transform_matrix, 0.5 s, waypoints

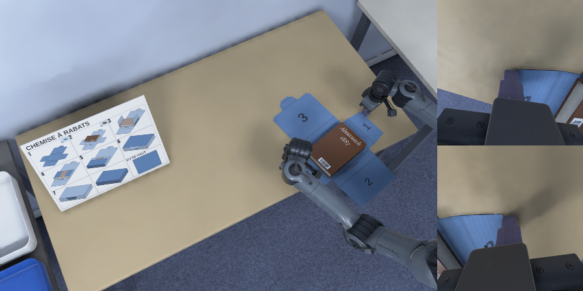R 615 -127 12, 1 1 -100, 16 -99 -1, 0. L 549 272 12, 1 0 -100, 17 -98 0, 0. Base. Camera 157 794 1520, 37 -21 -90, -49 -87 0
right matrix: 0.987 0.159 0.007 0.615 0.159 -0.987 0.012 -0.127 0.009 -0.011 -1.000 0.012; gripper: 0.000
left matrix: 0.985 0.173 0.009 0.549 0.173 -0.985 -0.001 0.272 0.008 0.003 -1.000 0.012; gripper: 0.000
base: 0.000 0.000 0.000

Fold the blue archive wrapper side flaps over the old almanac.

right matrix: 0.952 0.165 0.258 0.609 0.146 -0.985 0.092 -0.119 0.269 -0.050 -0.962 0.018
left matrix: 0.947 0.164 0.275 0.545 0.169 -0.986 0.005 0.263 0.272 0.041 -0.961 0.016
